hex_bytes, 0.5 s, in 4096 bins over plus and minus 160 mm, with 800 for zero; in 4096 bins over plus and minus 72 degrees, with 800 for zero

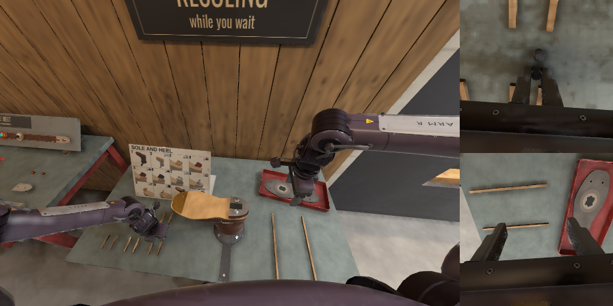R 218 491 267, 0 100 0, 10 0 99, 80. L -319 786 199, 0 100 0, 100 0 -9, 13. Base. Camera 800, 0 74 68, 100 0 0

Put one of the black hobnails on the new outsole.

80080080080080080046C7FF8006FD800800800FFF800800800
